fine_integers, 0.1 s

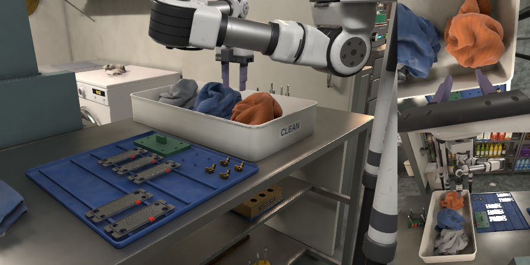R 533 -173 189, 1 0 -100, -94 34 -1, 54. Base. Camera 205 821 403, 39 -86 -33, -91 -40 -3
53294,-17252,18853,-18019,25691,-124,5393,0,0,0

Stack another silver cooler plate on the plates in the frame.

53987,-10404,17753,-17895,25741,50,5393,-13,-2,-2
